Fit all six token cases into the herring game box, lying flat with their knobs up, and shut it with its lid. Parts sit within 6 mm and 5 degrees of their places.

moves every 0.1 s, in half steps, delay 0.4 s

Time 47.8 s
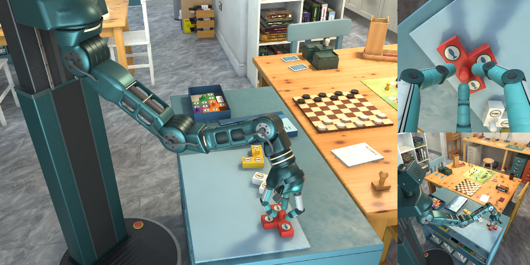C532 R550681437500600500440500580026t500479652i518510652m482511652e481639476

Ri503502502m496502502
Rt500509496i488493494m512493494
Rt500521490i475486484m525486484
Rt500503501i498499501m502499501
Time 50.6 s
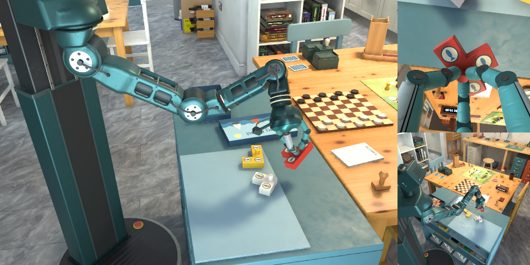C532 R571663489540591501531486594009t500486650i510506650m489506650e492632503

R505496627540528485500
R498500626541526493500
R491504625541524499500
R480502622540524503500
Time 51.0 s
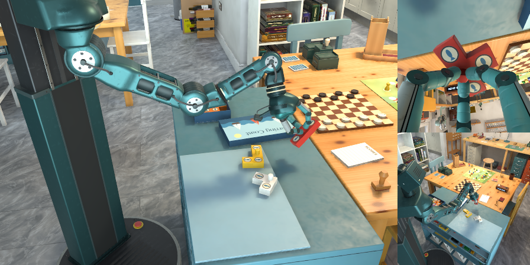C532 R579661516561579509546455577009t500486650i510506650m489506650e491631513

R470500621540524506500
R462498618539522510500
R456498619539522513500
R450498616538522518500
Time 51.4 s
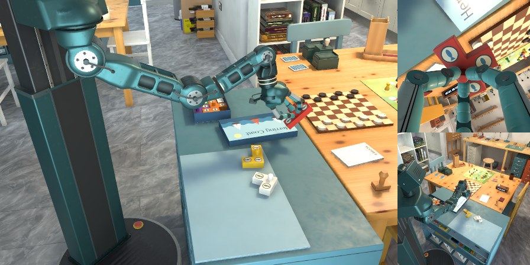C532 R578661544567572519557434550009t500486650i510506650m489506650e490630523

R446500612535522521500
R439500611533524524500
R432500610530524527500
R423500602526524531500
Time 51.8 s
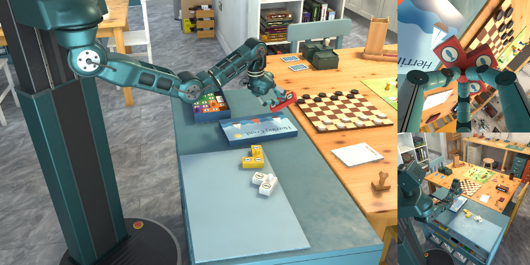C532 R569661570565571527569430519009t500486650i510506650m489506650e487629532

R415502596523526534500
R409504588518530537500
R403506580511530542500
R394508572504532546500
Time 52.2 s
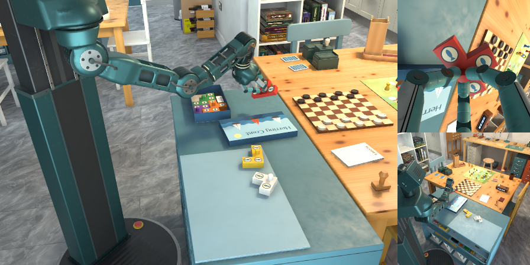C532 R555661594557575533581443491009t500486650i510506650m489506650e483629540

R389508559497536548500
R382508540489538549500
R378508526480540549500
R378506526476544545500
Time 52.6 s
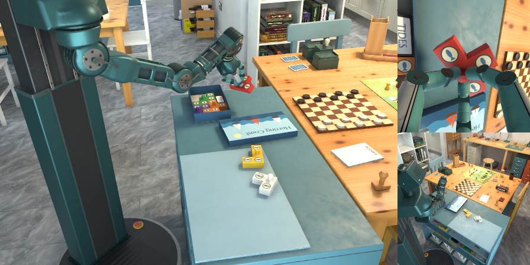C532 R534662612540586530589470467009t500486650i510506650m489506650e478628549

R384500534475548537500
R409502545483544522500
R441510552494538510500
R470522537499524504500
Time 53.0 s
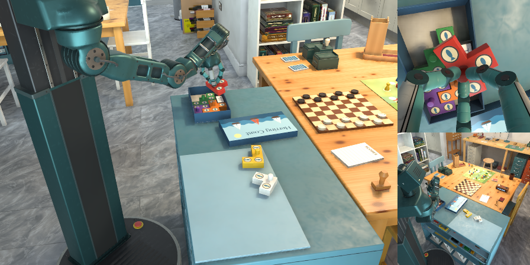C532 R508665620513598512582496442009t500486650i510506650m489506650e472627557

R490528518500510500500
R499520504
hold
R501500499
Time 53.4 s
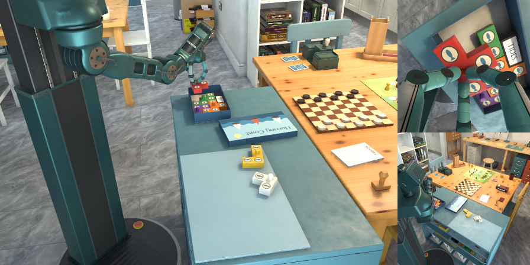C532 R490666630500600500561500421009t500486650i510506650m489506650e464626564

hold
R500500500501502501500
R501510501
R500520503
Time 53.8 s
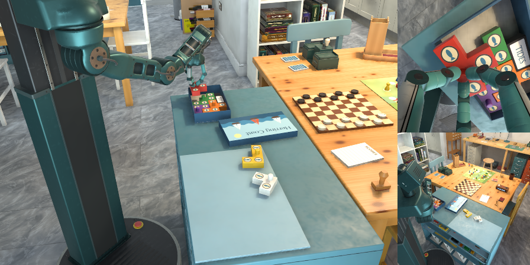C532 R490670631500600499559499419009t500486650i510506650m489506650e462627565

R496526504
R491528508
R493524505
R497520500
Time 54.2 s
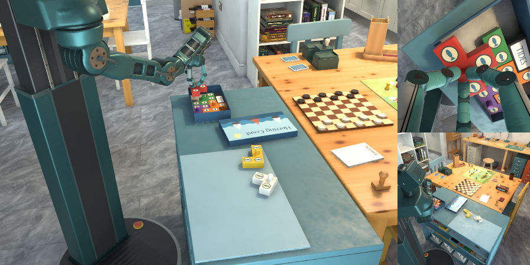C532 R490672631500600500559500419009t500486650i510506650m489506650e462628564

hold
R499504501
hold
hold
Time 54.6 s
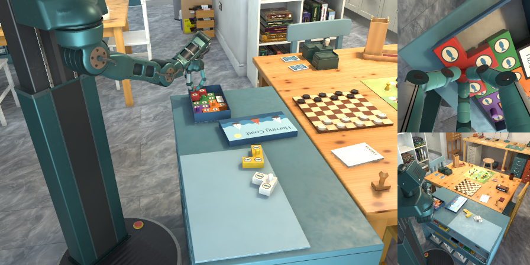C532 R489677632500600500559500419009t500486650i510506650m489507650e462629564

R500508500
R500518500
R499516499
R500508497500502500500
R501504496
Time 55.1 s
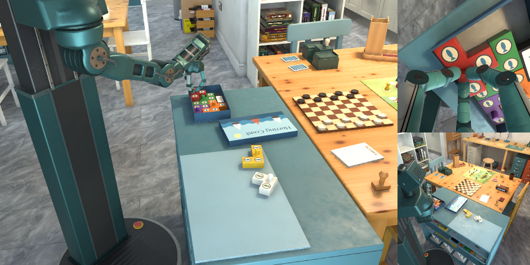C532 R489678632500600500559500419009t500486650i510506650m489506650e461629564

hold
R500502500
hold
R500500500
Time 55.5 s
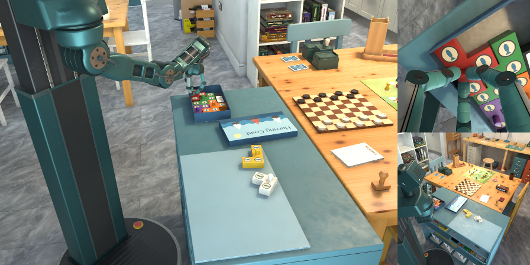C532 R489681632500600500558500419009t500486650i510506650m489506650e461630564

hold
Rt500515492i481489487m520488486
Rt500505497i493496496m507496496
Rt500499500i501500500m499500500
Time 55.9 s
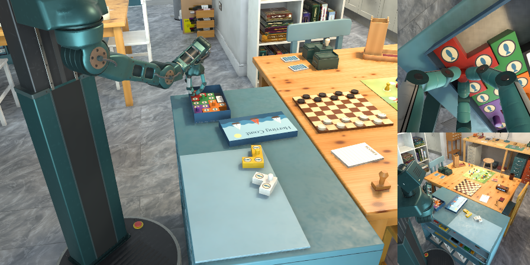C532 R489681632500600500558500418009t500486650i510506650m489506650e461630564

Rt500499500
R499496499
R500480497
R505462494500502500500t500497500i502501500m497502500
R531462477500512500500t500496500i503502500m496502500
R560474457500522500500t500496499i504502499
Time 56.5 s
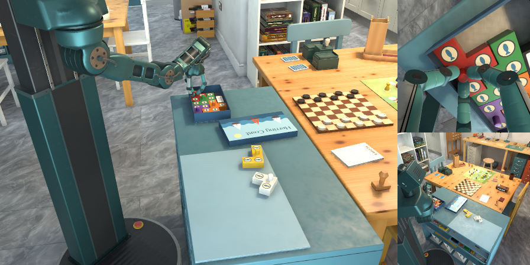C532 R489681632500600500558500418013t500484651i512507651m487507650e461630564

R585488434500532500500t500497501i505503501m496502501
R599496419500538500500t500497501i505503501m496502501
R597500412499540499500t500497502i504502502m496502502
R590500411499540499500i503502501
